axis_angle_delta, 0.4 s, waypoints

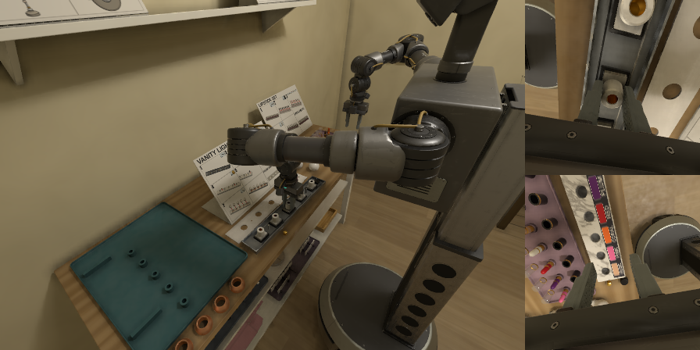R 373 -421 181, 0 0 -100, -100 4 0, 45. L 434 130 37, 0 0 -100, 100 -9 0, 26. Base. Camera 65 755 722, 50 -63 -59, -81 -58 -7

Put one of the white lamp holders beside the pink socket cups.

left position: -0.1 0.0 0.4; rotation: -0.80 -0.60 -0.06 0.1; gripper: 2.0
base: 0.0 0.0 0.0
